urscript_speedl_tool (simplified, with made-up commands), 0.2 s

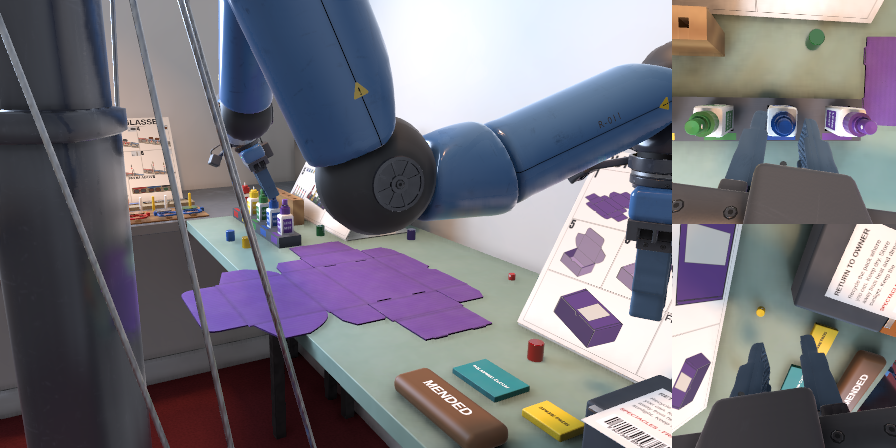R 325 221 547, -1 100 0, -56 0 -83, 30. L -162 252 1351, 40 91 13, 30 0 -95, 30. Base. Camera 366, 0 24 97, 100 1 0

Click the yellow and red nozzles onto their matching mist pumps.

right: speedl(in_tool([0.002, -0.030, 0.079, 0.00, 0.00, -0.54]), a=5)
right: rq_move(96)
left: speedl(in_tool([0.013, -0.001, -0.049, 0.01, -0.41, -0.04]), a=5)
left: rq_move(173)
set_base([0.000, 0.000, 0.00])
